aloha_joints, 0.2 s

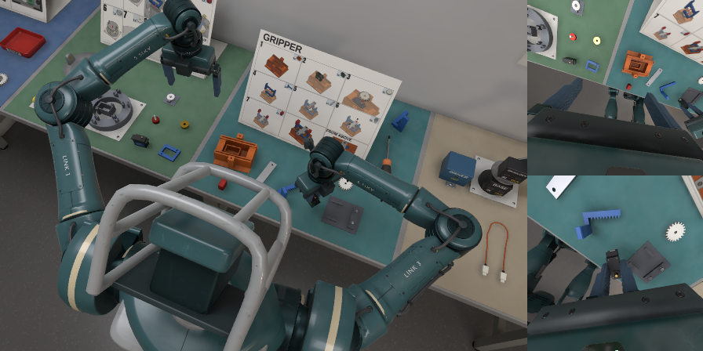R joints 96 41 -96 112 -87 87 22, 414 -145 99, 0 0 -100, 74 -67 0, 19. L joints 113 34 -90 74 -75 107 -138, 521 213 293, 0 0 -100, 0 -100 0, 110. Torso joints 330. Base. Camera -80 -107 1040, 48 10 -87, 28 -96 4
[1.965, 0.601, -1.567, 1.285, -1.314, 1.876, -2.415, 1.00, 1.671, 0.721, -1.679, 1.950, -1.514, 1.511, 0.388, 0.17, 0.330, 0.000, 0.000, 0.000]

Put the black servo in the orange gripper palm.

[1.964, 0.600, -1.567, 1.284, -1.314, 1.876, -2.415, 1.00, 1.672, 0.722, -1.678, 1.951, -1.514, 1.511, 0.388, 0.00, 0.330, 0.035, -0.019, 0.093]
